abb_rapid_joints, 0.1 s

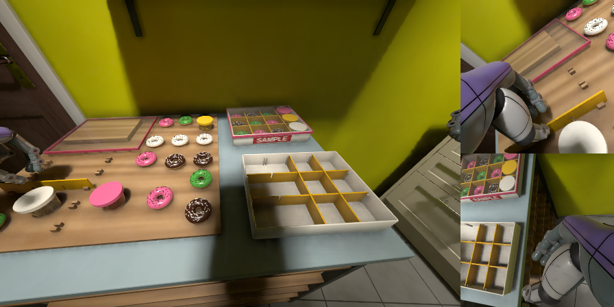R joints 138 84 -70 74 -62 112 -148, 411 -440 181, -41 68 -61, 81 -3 -59, 39, tips 15 20 124, 21 74 125, 4 74 125, -12 75 122. L joints 134 97 -81 120 82 -68 24, 470 406 77, 3 -1 -100, -100 0 -3, 16, tips 14 -31 124, 24 -62 125, 6 -62 125, -10 -40 66. Torso joints 226. Base. Camera 223 -6 316, 76 -5 -65, -7 -100 0
T_ROB_R: MoveAbsJ [138.4,84.2,-69.7,74.4,-62.2,111.7,-148.1], vmax, fine, tool0;
T_ROB_R: g_MoveTo 39.3;
T_ROB_R: Set_thumb [14.7,19.7,124.4];
T_ROB_R: Set_index [20.6,73.8,125.2];
T_ROB_R: Set_middle [4.3,74.2,125.1];
T_ROB_R: Set_ring [-12.2,75.4,121.6];
T_ROB_L: MoveAbsJ [134.5,97.2,-80.9,119.5,81.9,-67.7,24.4], vmax, fine, tool0;
T_ROB_L: g_MoveTo 15.9;
T_ROB_L: Set_thumb [14.5,-30.8,124.2];
T_ROB_L: Set_index [23.7,-61.6,124.9];
T_ROB_L: Set_middle [6.4,-61.9,125.2];
T_ROB_L: Set_ring [-9.9,-40.2,65.8];
Set_torso [226.3];
Set_base [0.0,0.0,0.0];

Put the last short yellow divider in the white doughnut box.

T_ROB_R: MoveAbsJ [138.6,84.1,-69.7,74.4,-62.2,111.8,-148.1], vmax, fine, tool0;
T_ROB_R: Set_thumb [14.9,19.7,124.5];
T_ROB_R: Set_index [20.5,74.0,125.2];
T_ROB_R: Set_middle [4.3,74.1,125.3];
T_ROB_L: MoveAbsJ [133.8,97.8,-81.6,118.8,81.5,-66.2,23.5], vmax, fine, tool0;
T_ROB_L: g_MoveTo 16.0;
T_ROB_L: Set_thumb [14.7,-31.4,124.2];
T_ROB_L: Set_index [23.7,-61.5,124.9];
T_ROB_L: Set_middle [6.5,-62.1,125.2];
Set_base [-0.1,0.2,0.0];
